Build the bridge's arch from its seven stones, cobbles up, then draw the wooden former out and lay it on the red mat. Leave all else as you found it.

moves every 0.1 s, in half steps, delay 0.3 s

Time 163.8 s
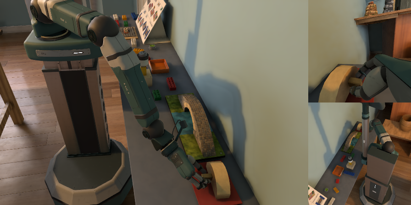C538 R549682379576565502506496400026t515526624i520567626m505566625e466580442

hold
hold
hold
hold
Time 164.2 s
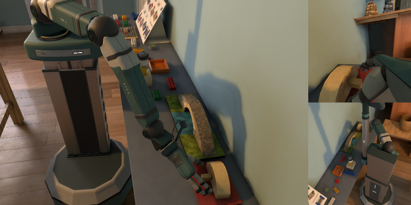C538 R549682379576565502506496400096t515489623i521605624m504604626e466580442

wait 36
R498498500
R490494500
R478488500500502500500
R464480501500502502500
R452470501498504502500
R444462501498504502500
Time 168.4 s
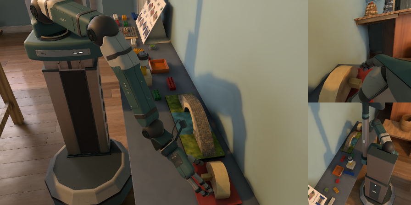C538 R548681379576565502506496400096t515488623i521606624m504606626e466579442

R442456503498504502500
R444454505498504502500
R444452505498504502500
R446450505500504502500
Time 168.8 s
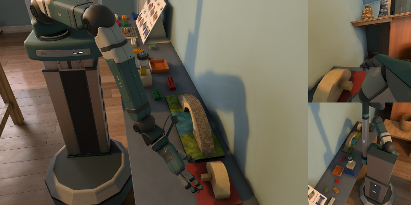C538 R539676379575566499503495400096t515488623i521606624m504606626e464570440

R448448507500504502500
R450446509500504502500
R452444509498504502500
R460450509
